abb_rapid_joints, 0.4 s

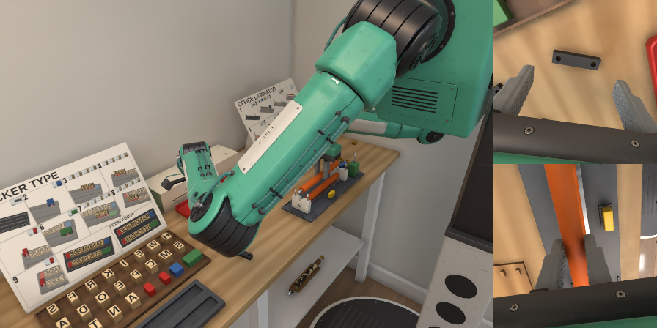R joints 6 19 -47 114 17 -104 141, 357 -84 91, 0 -1 -100, -100 0 0, 21. L joints 24 42 -44 93 46 -84 91, 522 316 71, 0 0 -100, 84 -54 0, 86. Torso joints 851. Base. Camera -131 801 694, 60 -63 -49, -74 -67 -5
T_ROB_R: MoveAbsJ [5.7,18.6,-46.6,114.0,17.3,-103.9,141.5], vmax, fine, tool0;
T_ROB_R: g_MoveTo 21.3;
T_ROB_L: MoveAbsJ [23.6,41.8,-44.3,92.7,46.1,-83.7,91.2], vmax, fine, tool0;
T_ROB_L: g_MoveTo 85.7;
Set_torso [851.4];
Set_base [0.0,0.0,0.0];

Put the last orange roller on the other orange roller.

T_ROB_R: MoveAbsJ [4.2,19.3,-46.7,111.8,16.3,-100.3,140.8], vmax, fine, tool0;
T_ROB_R: g_MoveTo 10.3;
Set_base [-0.1,0.0,0.0];
